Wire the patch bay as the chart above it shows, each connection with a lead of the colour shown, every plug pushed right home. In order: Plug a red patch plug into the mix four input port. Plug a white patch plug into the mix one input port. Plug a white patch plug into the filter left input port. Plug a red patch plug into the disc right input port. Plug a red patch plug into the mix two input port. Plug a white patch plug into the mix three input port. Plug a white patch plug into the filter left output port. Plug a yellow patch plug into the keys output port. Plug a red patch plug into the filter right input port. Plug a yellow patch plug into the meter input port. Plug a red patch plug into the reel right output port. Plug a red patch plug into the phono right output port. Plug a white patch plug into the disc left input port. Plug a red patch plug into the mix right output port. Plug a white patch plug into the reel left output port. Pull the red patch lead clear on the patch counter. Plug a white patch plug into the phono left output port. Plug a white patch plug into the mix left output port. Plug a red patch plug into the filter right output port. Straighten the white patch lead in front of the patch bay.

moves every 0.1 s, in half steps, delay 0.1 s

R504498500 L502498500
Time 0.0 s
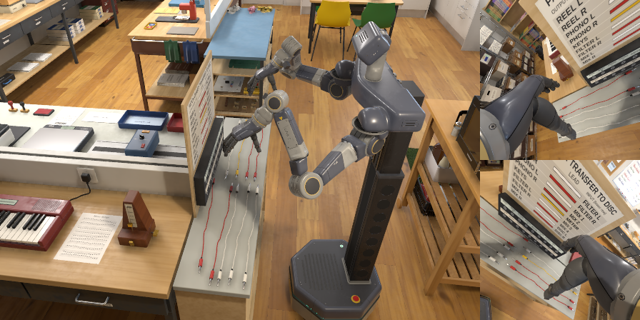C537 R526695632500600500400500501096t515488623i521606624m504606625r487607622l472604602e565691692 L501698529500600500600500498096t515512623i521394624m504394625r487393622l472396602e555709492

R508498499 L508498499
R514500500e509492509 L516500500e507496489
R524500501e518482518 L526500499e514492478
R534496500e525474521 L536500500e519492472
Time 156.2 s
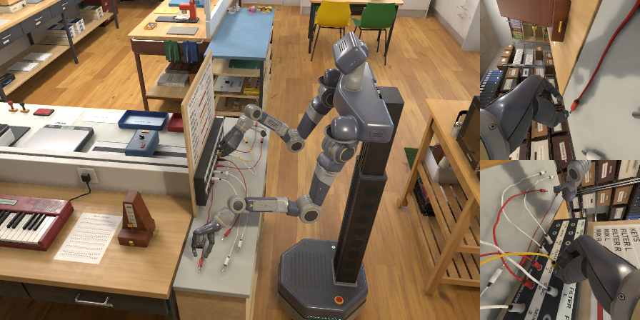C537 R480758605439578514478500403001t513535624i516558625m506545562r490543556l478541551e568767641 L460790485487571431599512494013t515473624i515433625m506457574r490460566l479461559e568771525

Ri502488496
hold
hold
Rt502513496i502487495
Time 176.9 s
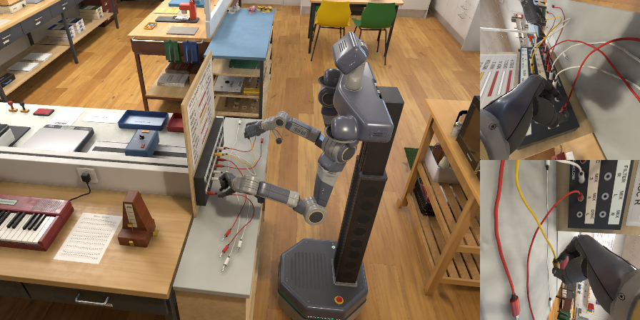C537 R511783678468571563410497457002t516534624i516558626m506545563r490543556l478542551e618775636 L479773555429570510487501401012t515473624i515433625m506457573r490460565l479461560e574773524

R520428417500478496500t500515495i502486495 L542460450500472498500m500499501
R517430411500478498500t501516494i503484493 L526474448498466500500
R513436410500478500500t501518493i503482492 L511486446498464500500
R509444408500478500500i503483493 L503492445500464498500
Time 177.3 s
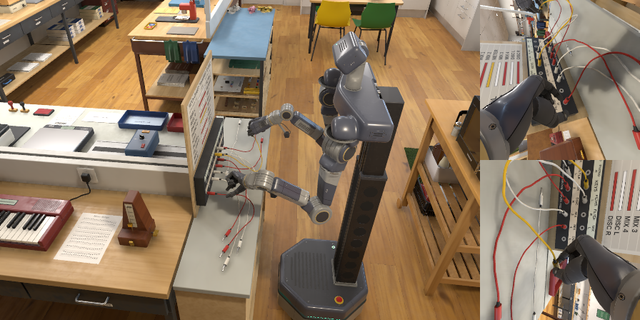C537 R515767660460571558418500443002t514534624i516557625m506545562r490543556l478542551e615775639 L487765545429570495507500400013t515473624i515433625m506456574r490460566l479461560e580775527

R504450405500478500500 L501496445500464500500
R498454402500478500500 L501498447500462500500
R494458400498478500500t502512496i502489496 L499502448500462500500
R491464398498478500500t502510497i502490497 L500508450498464500500
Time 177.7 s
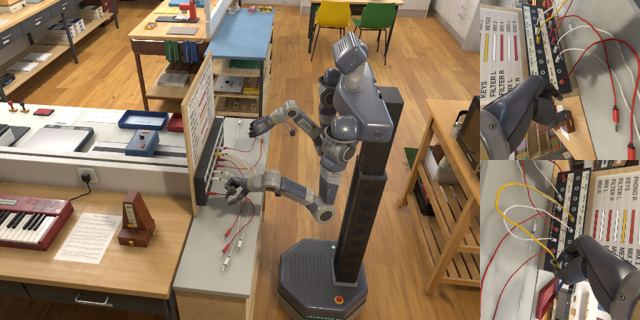C537 R515756638450570551429500430001t513534624i516557625m506545562r490543556l478542551e605776642 L487764532434571476534500406013t515473624i515433625m506456574r490460566l479461560e583775529

R487470397500478498500t502508498i501493498 L497514448498464500500
R481476398500478498500 L497518446500464500500
R473482399500478500500i501491497 L495524446500464502500
R469488399498480500500t501508498i501492498 L495532446500464502500
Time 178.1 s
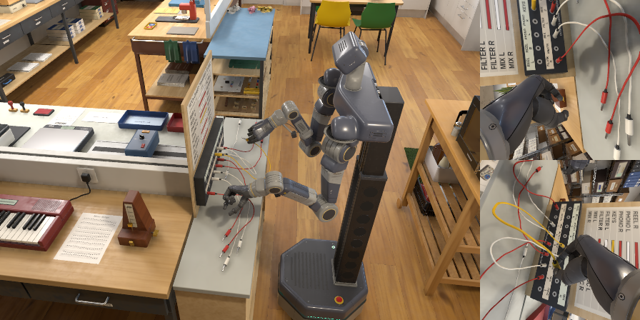C537 R511749615443571542441501419002t513534624i516558625m506545562r490543556l478542551e587774640 L486767519443571459558500419013t515473624i515433625m506456574r490460566l479461560e586776531

R467492401498480500500t501510497i501491497 L493544446502464504500
R468496403498480502500t502512496i502489496 L494558448505466507500
R466500404498480502500t502514496i502487495 L496566454505472509500
R463506402500478500500t502516495i503486494 L500564466505478511500
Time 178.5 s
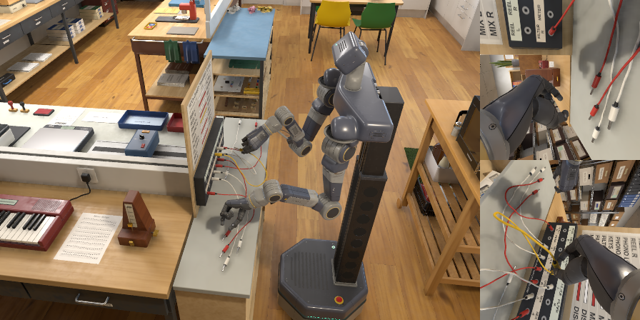C537 R503748593438571533454500411002t513534624i516557625m506545562r490543556l478542551e574770635 L485777507454571447578504438013t515473624i515433625m506456574r490460566l479461560e592776535

R458516406500478500500t502517494i503484493 L501552480505486509500
R453530413498476502500t503518493i503483493 L502536488503492506500
R452552438498476502500 L503520494502494504500
R456576471498478500500t504518494
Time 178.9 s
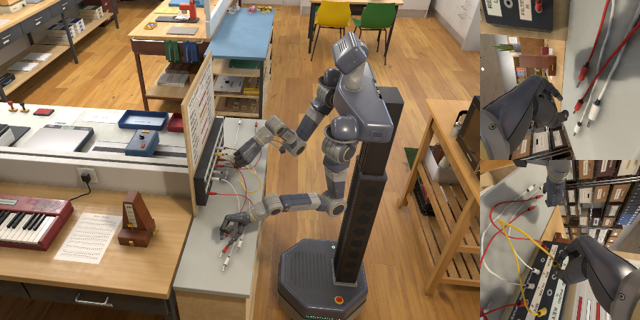C537 R493751571433571523469501405001t512534624i517556625m506545563r490543556l478542551e566765630 L485789501456570444585511448013t515473624i515433625m506456574r490460566l479461560e597776539

R466588498498482500500
R475584509496484502500
R481568510498488502500
R487548508498492500500
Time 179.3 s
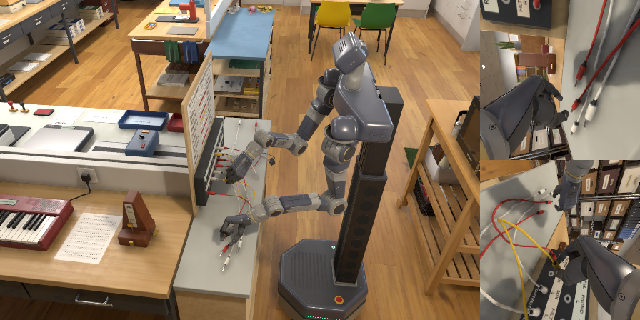C537 R485769567431571513482501402001t512534624i517556625m506545563r490543556l478542551e570768634 L485790501457570444585512449013t515473624i515433625m506456574r490460566l479461560e598776539

R490530503498494500500t504512496i501489496
R490512503t503508498i500494498
R492500503
R496496502
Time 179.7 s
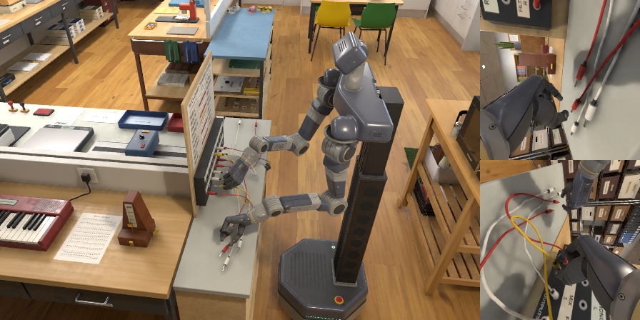C537 R482776568430571510487500401002t512534624i516557625m506545563r490543556l478542551e572768636 L485790501457570444585512449013t515473624i515433625m506456574r490460566l479461560e598776539

hold
R500498502
hold
hold
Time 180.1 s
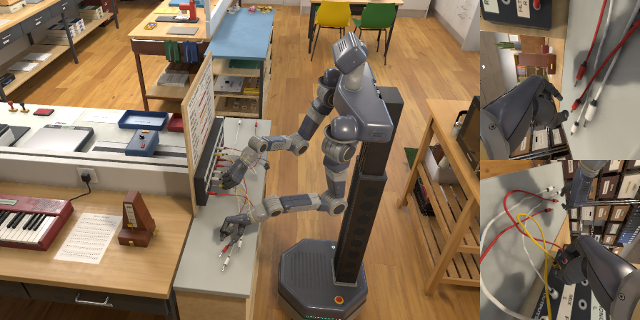C537 R481776568430571509487500401002t512534624i516557625m506545563r490543556l478542551e571768636 L485790501457570444585512449013t515473624i515433625m506456574r490460566l479461560e598776539

hold
hold
hold
R504500501
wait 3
R500498500500504496500
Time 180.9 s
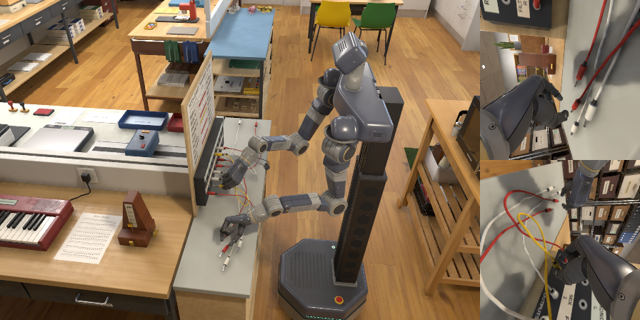C537 R481776568430571509486500401002t512534624i516557625m506545563r490543556l478542551e571768636 L485790501457570444585512449013t515473624i515433625m506456574r490460566l479461560e598776539

R496496499499510488500
R492496497499510488500
R492496499
R494498503
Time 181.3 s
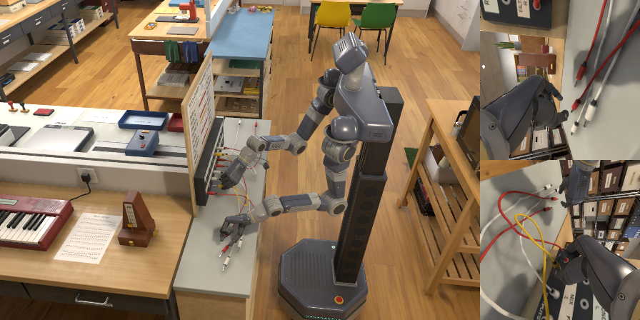C537 R480776568435575512481500402002t512534624i516557625m506545563r490543556l478542551e568766634 L485790501457570444585512449013t515473624i515433625m506456574r490460566l479461560e598776539

R495498505t501508498 L502498502
R497498504
R496498502
R496500502
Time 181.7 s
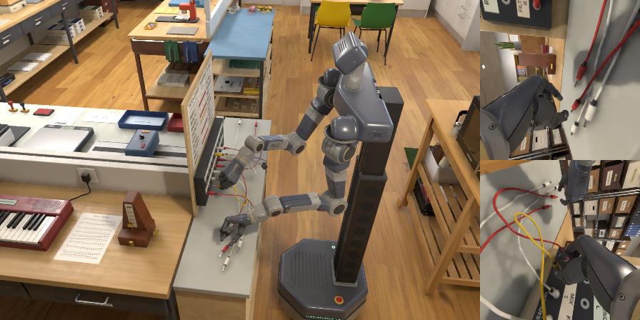C537 R478776568436575513481500402002t512534624i516557625m506545563r490543556l478542551e567766634 L485790501457570444585512449013t515473624i515433625m506456574r490460566l479461560e598776539

R496500502
R494498501
R494496501
R492498503
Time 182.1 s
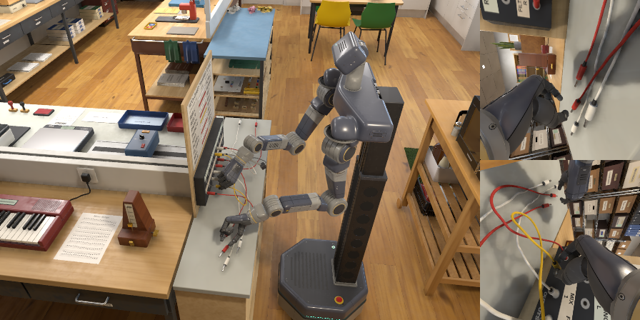C537 R477776568436575513481500402002t512534624i516557625m506545563r490543556l478542551e566765634 L485790501457570444585512449013t515473624i515433625m506456574r490460566l479461560e598776539

R492498503
R492498503
R492500503
R492500503
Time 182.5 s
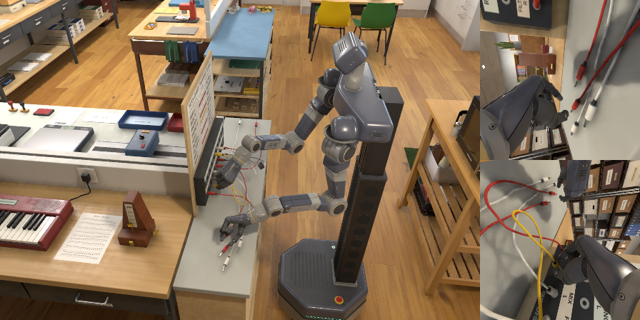C537 R475776568436575513481500402002t512534624i516557625m506545563r490543556l478542551e565764633 L485790501457570444585512449013t515473624i515433625m506456574r490460566l479461560e598776539

R492500503t500510497i501492497
R502498502t500512497i502490497
Rt500513496
R504500501i502489496
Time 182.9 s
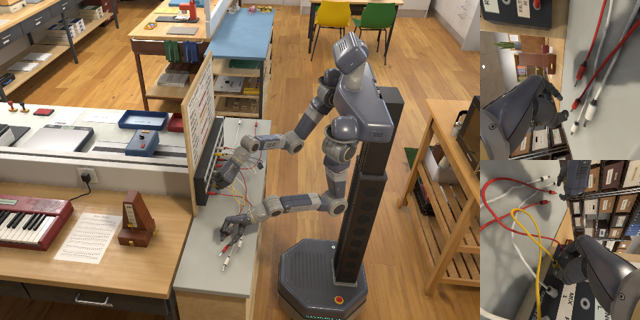C537 R474776568436575513481500402002t512534624i516557625m506545563r490543556l478542551e564764633 L485790501457570444585512449013t515473624i515433625m506456574r490460566l479461560e598776539

Rt501511496
hold
hold
Rt501508498i501493498 L502510500t500501500
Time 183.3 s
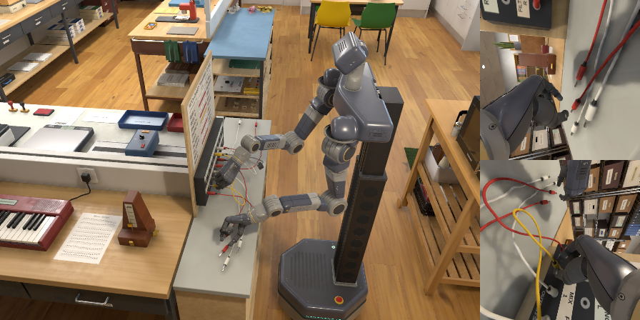C537 R474776568435575513481500402002t512534624i516557625m506545563r490543556l478542551e565764634 L485790501457570444585512449013t515473624i515433625m506456574r490460566l479461560e598776539

Rt501506498i501495498 L502522500500502502500t500496500i500505499l500500499
R502498502t500502499i500498499 L502530500t500498500i500502500l500501500
R500498502t500499500i500501500 L502532500t500496499i500504499
Rt500498500i500502500 L500526500500502500500t501490497i502510497m500500497r500499498l500500498
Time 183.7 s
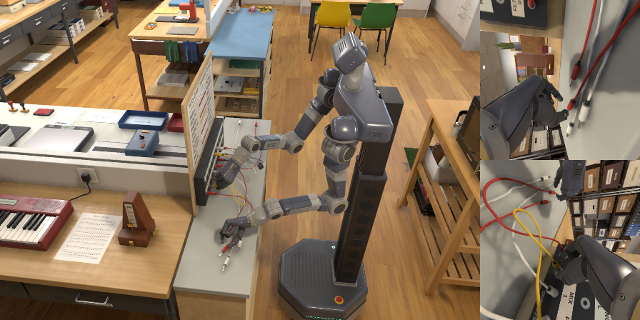C537 R474776568436575513481500402003t512533624i516558625m506545563r490543556l478542551e565764634 L484794500456570444585512448009t515471624i515436625m506456574r490460566l479461559e599776540

R502498504500498504500t500497500i500503500 L500520500t500499500i500502500m500500501r500499500l500499500
R507500505501494506500t500497500 L502512500t500496499i500504499m500500499r500500499l500499499
R509502505501492506500t501499500i499503500m500500502r500499502l500499501 L504510501m500500497r500500497l501500497
R506500503501494506500 Lt502499500m500500497l501500497
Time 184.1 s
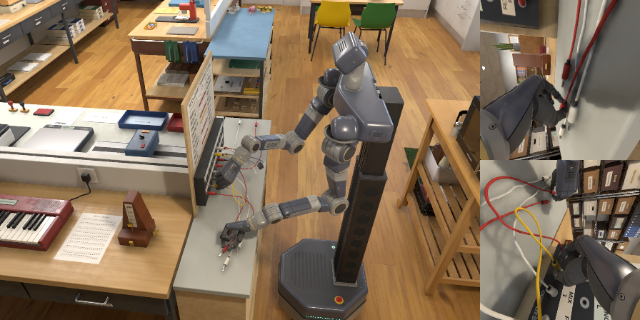C537 R474776569434574512483500401007t511530624i516561625m506545563r490543556l478542551e566765634 L484799500455570445584513447003t514466623i516440624m506456573r490459565l479460559e599776540

R504500501501496506500l500500501 Li500502500m500500497r500500497
Rt502500500i500501500m500500502r500500503l501499504 Lt503501501i500501500m500500497r500500497l500500498
R502500502m500497505r500500504l500499503 Lt503502501i500499500r499499498l500499498
Rm500499504r500500504 Lt503503501i500499500m500500499r499499500l500499499
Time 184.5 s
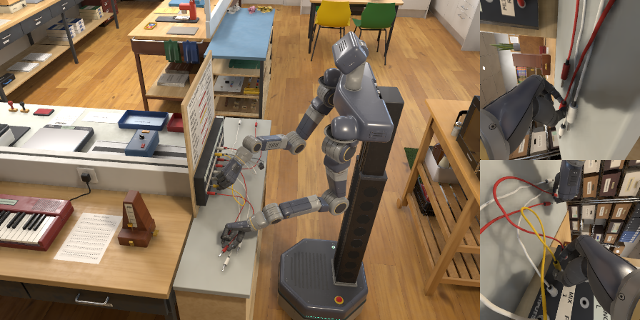C537 R475777569431571510486500401008t513530624i516563625m506545565r490542558l478541553e567766635 L484799500455570444584513447002t513465622i516440624m506456569r491460561l479460555e599776540

Rt501500501i499500500r500500503l500500502 Lt504499500i501504499m500500501l500500501
Rm500500502 Lt504493499i501511497m500500499l500500501
Rm500500502r500500502 Lt505488497i502515495m500500498r500499498l500500498
Rt501500500m500500502l500500502 Lt505487496m500500497
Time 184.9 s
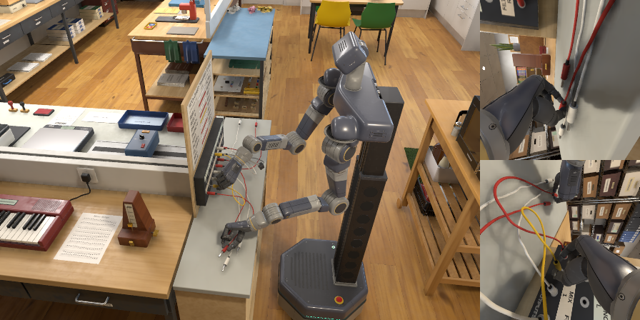C537 R475777569431571510486500401008t514530625i515564625m506543569r490542563l478540556e567766635 L484799500455570444584513447002t513465623i516441624m507456568r490459561l478460555e599776540

Rm500500502r500499501 Lt505486496i502514495m500500497r500499497
Rm500500502r500499501 Lr500499497l500499498
Rm500500502 Lm500499498
Rm500500502r500499501
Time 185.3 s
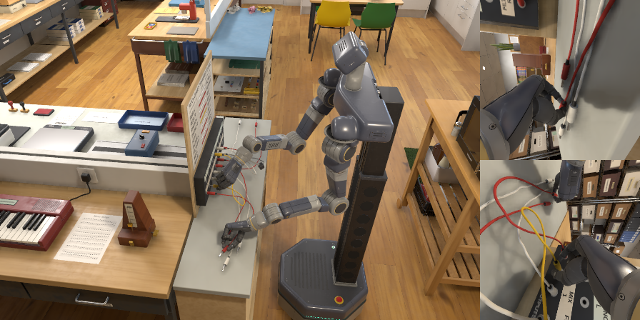C537 R475777569431571510486500401008t515530625i515564625m506543571r490541564l478540558e567766635 L484799500455570444584513447001t513464623i516441624m507456565r490458557l478459552e599776540

Rm500500502l501499501
Rr500499501
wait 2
Lt506486496m500500499
R500500498
hold
L500506502
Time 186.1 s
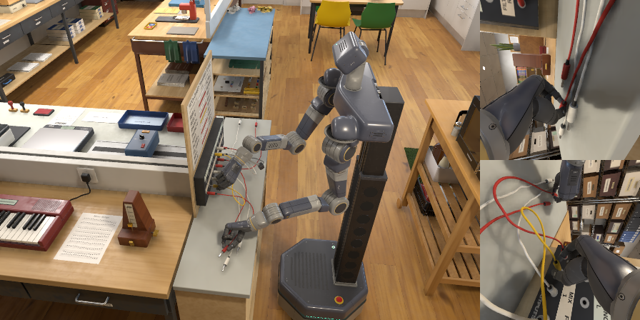C537 R475777569431571510486500401008t515530625i515564625m507543574r490540566l479539559e567766635 L484799500455570444584513447001t514464623i516441624m507455563r490457556l478459551e599776540

hold
hold
Rt500505500i501495500
R500500502
Rt500505500i501495500 Lt507486495
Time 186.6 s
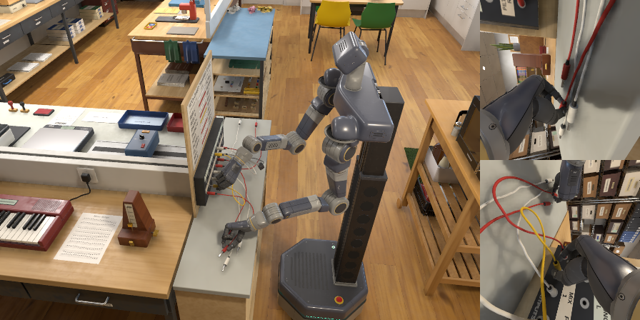C537 R475777569431571510486500401007t515531625i515563625m507543574r490540566l479539559e567766635 L484799500455570444584513448001t514464623i516441624m507455563r490457556l478459551e599776540

Ri500499500
Rt501512496i502488496m500501499r500500499l500500499
R498500500t502523490i504477490m500500497r500500497l500500497
Rt504531485i506469484m500500497l501500497
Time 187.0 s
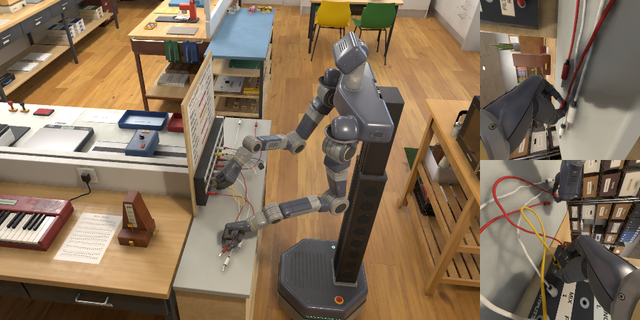C537 R475777569431571510486500401001t515536624i516559626m507544573r490540565l479539559e567766635 L484799500455570444584513448001t514464623i516441624m507455563r490457556l478459551e599776540

R498498500m500500497r500500497
R496498502m500500497r500500497l501501498
R492498503m500500497l500501498
R489498505m500500497r500500497l500500498
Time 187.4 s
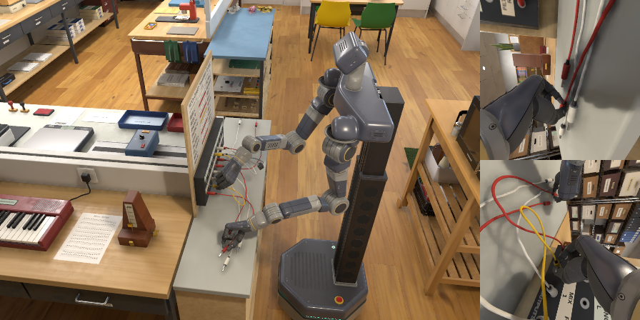C537 R474777569431572510487500401000t515537624i516559625m507544569r490540561l479540555e567766635 L484799500455570444584513448001t514464623i516441624m507455563r490457556l478459551e599776540

R485498506m500500497l500500498
R483498506m500500497r500501497l500501498
R481498506
R477498507m500501497l500501498
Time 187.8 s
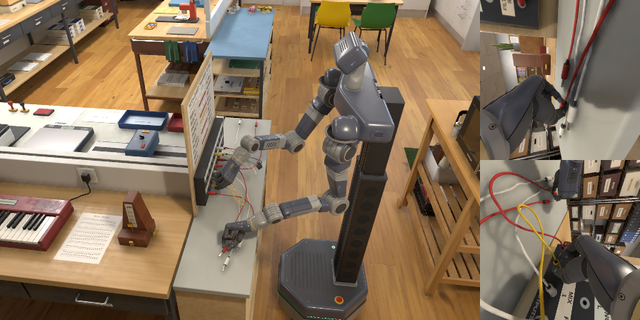C537 R473777569431572509487500401000t517537624i516559625m507544565r490541558l479541553e565765635 L484799500455570444584513448001t514464623i516441624m507455563r490457556l478459551e599776540

R473498509r499501499 L500506502
R473500509 Lt508487495
R477500509
Rt501516494i503484494
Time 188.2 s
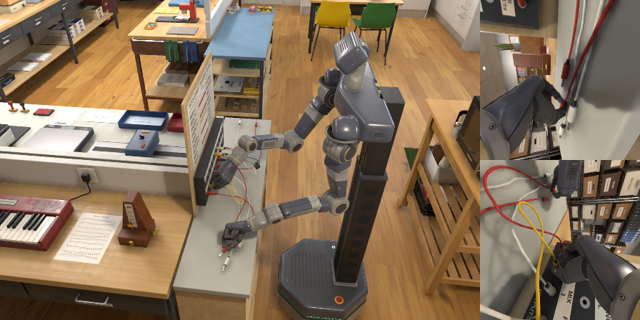C537 R470777569431572509487500401000t517536624i516558625m507545563r490542557l478541551e564764635 L484799500455570444584513447001t514464623i516441624m507455563r490457556l478459551e599776540

R487498508t500501500i500499500r501500500
R491498507t500499500i500501500
R495500507500502502500t499498500i499503500
Rt499497500i499503500
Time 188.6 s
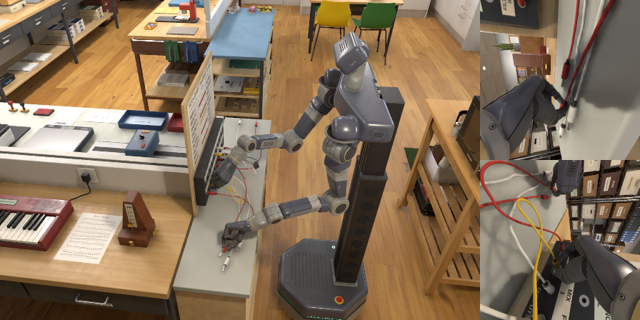C537 R469776570431571510487500401003t518534624i516561625m507545563r491542557l478541551e563763635 L484799500455570444584513447001t514464623i516442624m507455563r490457556l478459551e599776540

Rt499493500i499505500m500500502r499499502l500499501
Rt499494500i500505500m500497504r499500504l500499503
Rt498496500m500499507r500499503
Ri500501500m500500504r500499506l501499506
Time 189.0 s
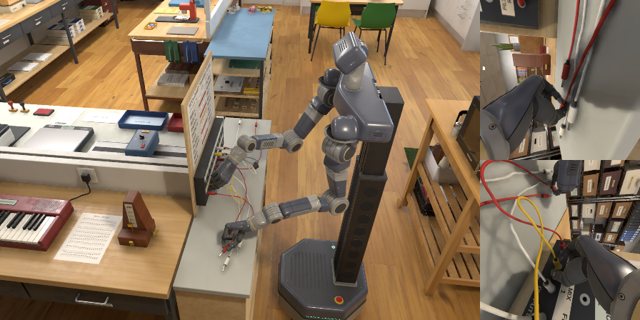C537 R469776570430571510486500401011t517528624i515567625m507543566r490541560l478540553e563764635 L484799500455570444584512448001t514465623i516442624m507455562r490457556l478459551e599776540

R518500498i500499500m500500503 L502500504500502498500
R547500492m499500502r500500504l500500503 L505486507499504494500
R553498491l500500502 L506460517497508492500t507485495i502514495
R536496496m500500502r500500501 L507430527493514491500
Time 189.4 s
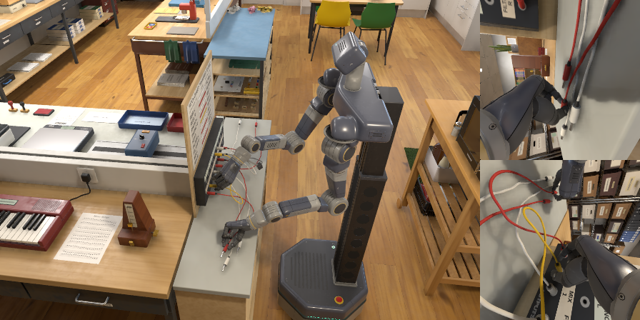C537 R475777569430571510486500401012t515527624i515567625m506543570r490540565l479539558e566766635 L485797501456571445583509446001t520465623i516442624m507455562r490457556l478459551e599776540

R524488501m500500502 L509412537493520491500t499485495
R531478506500502500500m500500502 L506404546493524491500
R543466521500510500500m500500502 L503404554495528495500t498486495i503515494
R556460541500520500500m500501502 L503406558498530496500
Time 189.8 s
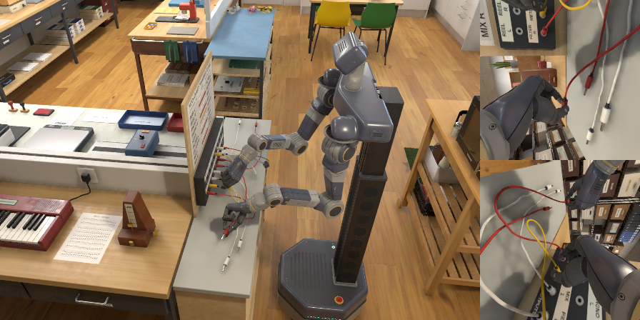C537 R482773570430571511485500401012t515527624i515567625m506543572r490540566l479539559e570768636 L485778510451570448574501433000t521464623i516442624m507455562r490457556l478459551e594776536

R560464563500528500500 L504410564500532498500
R559470581500532500500 L503414572500536500500
R552480592500536500500 L502424576500538500500t498486495i502516494
R542488597500538500500 L500438577500538500500
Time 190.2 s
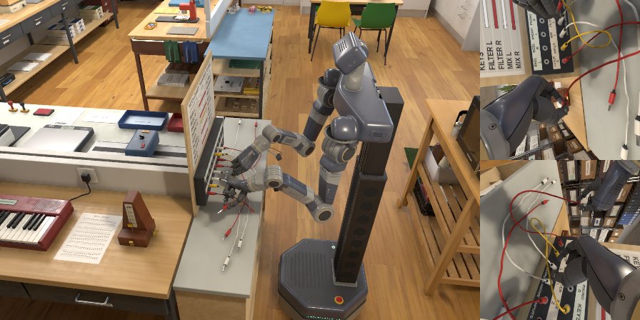C537 R494766585434571525465499406012t515527624i515566625m506543574r490540566l479539559e580772638 L485759525440570461554500416000t520464623i517442624m507455562r490457556l478459551e582775529

R537494598502538500500 L502452578502538500500
R534496596502538498500 L502464580502538500500
R534498596502540498500 L502476582500538500500
R535500598502540500500 L503488584500538500500
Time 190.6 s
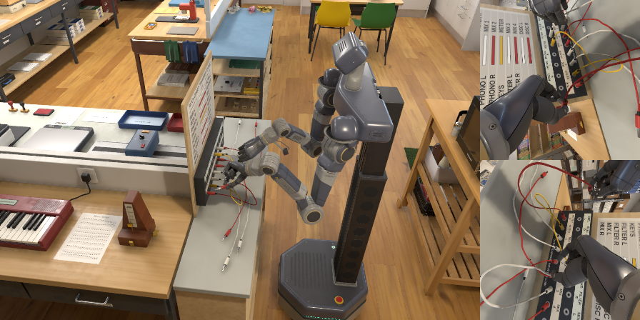C537 R502765606444571542440500420012t515527624i515566625m506544574r490540566l479539559e591775641 L485749543432571480528500404000t519464623i516442625m507455562r490457556l478459551e570772525

R533504601502538500500 L503496586500538500500t498486495e475490493
R531506601500538500500 L503504584500538500500
R531508601500538500500 L499518569502536500500
R533510599502538500500 L496536547502530500500
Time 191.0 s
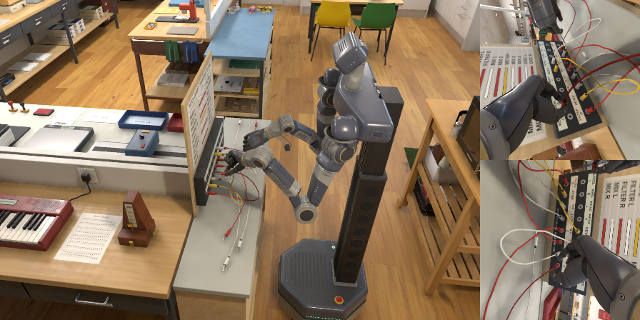C537 R510766628458571556420499440012t515527624i515566625m506544574r490540566l479539559e602776642 L485749562429571500500500400001t517464623i516442625m507455562r490457556l478459551e564770523

R533512599502538500500 L493542527500520500500
R530512597500538500500 L491538511500512502500
R530516595500538500500 L492526503
R530522595502536500500 L494512501500502500500
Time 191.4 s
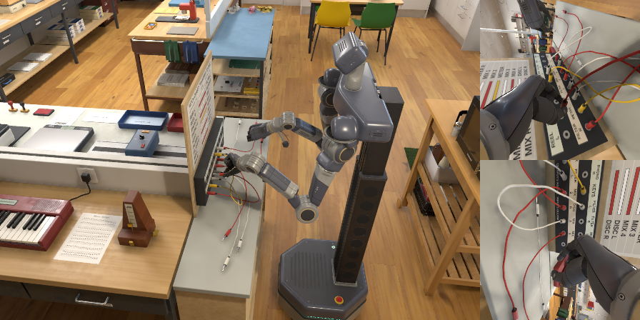C537 R517768650476571566406500466012t515527624i515566625m506544574r490540566l479539559e612776642 L483758567430570510486500401001t516464623i516442625m507455562r490457556l478459551e566771525

R532528595502536502500 L494502503
R532534591501536506500 L496498502
R531544587501534508500
R530552581501530510500
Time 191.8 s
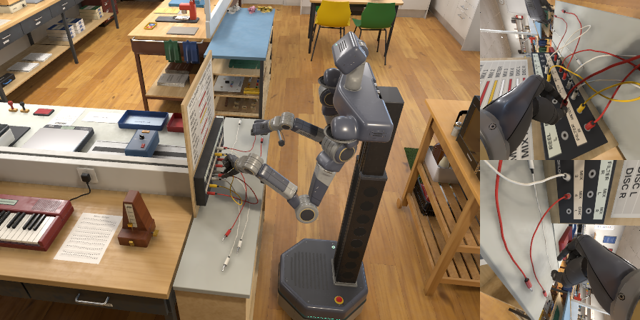C537 R524775671493571570400497492012t515527624i515566625m506544574r490540566l479539559e621774640 L481759568430571510486500401001t516464623i516442625m507455562r490457556l478459551e566771525

R527556571499526510500
R521554556499522510500
R515544538501514508500
R509532525503508506500
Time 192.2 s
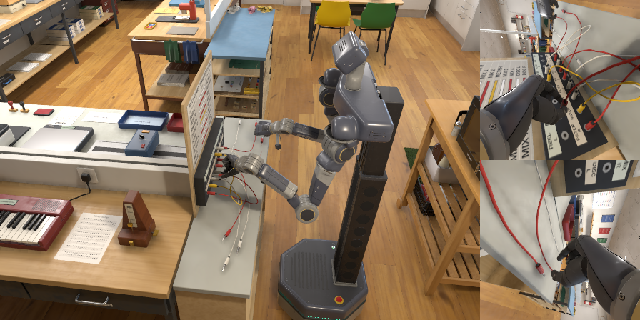C537 R530787685501571570401491511012t515527624i515566625m506544574r490540566l479539559e628772636 L481759568430571510486500401001t516464623i516442625m507455562r490457556l478459551e566771525

R506518513500506504500
hold
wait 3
L500498500
L498496500502506500500
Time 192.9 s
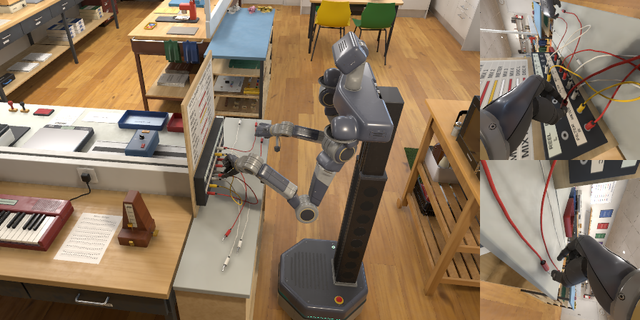C537 R530791688502571571402488514012t515527624i515566625m506544574r490540566l479539559e630772635 L481759568430571510486500401001t516464623i516442625m507455562r490457556l478459551e566771525

L496494499502510498500
L494496499
L494498501500502500500
L496498502
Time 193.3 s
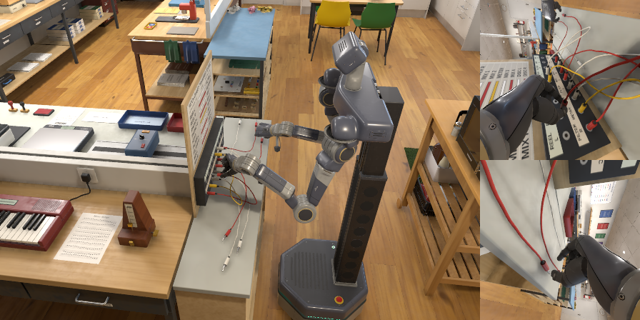C537 R530791688502571571402488514012t515527624i515566625m506544574r490540566l479539559e630772635 L480758568431571513482501402001t516464623i516442625m507455562r490457556l478459551e563769524

L496498500t499486495i503517493
L496498500
L496498500
L496498500
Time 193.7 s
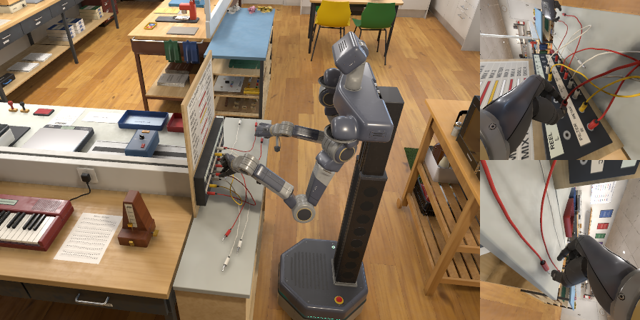C537 R530791688502571571402488514012t515527624i515566625m506544574r490540566l479539559e630772635 L479758568431571514481501402001t515464623i516442624m507455562r490457556l478459551e562769523

L496498500
L494498501
L502498500
hold
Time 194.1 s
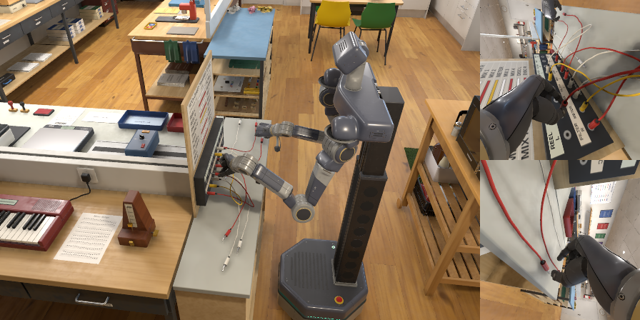C537 R531791688502571571402488514012t515527624i515566625m506544574r490540566l479539559e630772635 L478758568431571514481501402001t515464623i516443624m507455562r490457556l478459551e561768523

Lt502485495i503516494
hold
hold
hold
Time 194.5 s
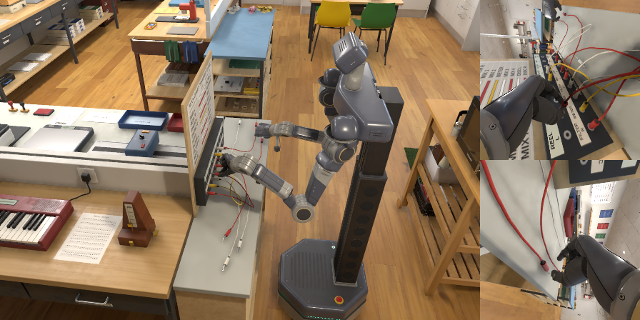C537 R530791688502571571402488514012t515527624i515566625m506544574r490540566l479539559e630772635 L478758568431571514481501402001t514465623i517443624m507455562r490457556l478459551e561769523

L506500499
L508500499
L508500501500494500500
L508500501500486498500
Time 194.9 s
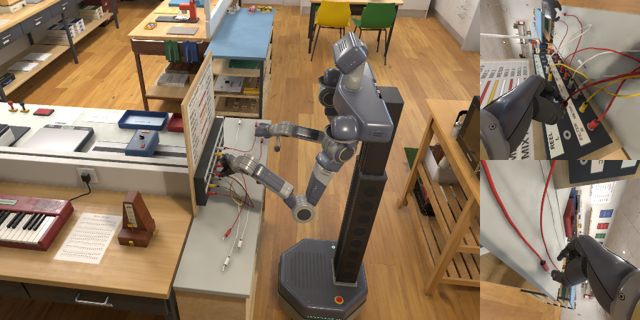C537 R530791688502571571402488514012t515527624i515566625m506544574r490540566l479539559e630772635 L479758568431571514481501402001t514465624i517443625m507455562r490457556l478459551e562769524

L508500503500484498500
L506498501498484498500
Lt503484495i502515494
hold
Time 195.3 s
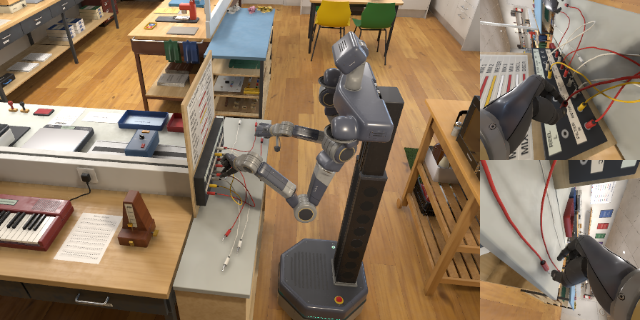C537 R530791688502571571402488514012t515527624i515566625m506544574r490540566l479539559e630772635 L480758568431572506492500400001t514465624i517443625m507455562r490457556l478459551e564770525

L502500500
hold
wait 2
L502498502
L502498502502502500500
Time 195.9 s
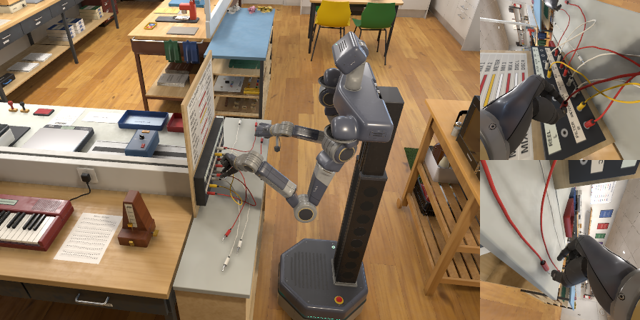C537 R530791688502571571402488514012t515527624i515566625m506544574r490540566l479539559e630772635 L480758568431572505493500400001t515465624i516443625m507455562r490457556l478459551e564770525

L500498502502504500500
L498498500
L498498500
L498498502t504484494
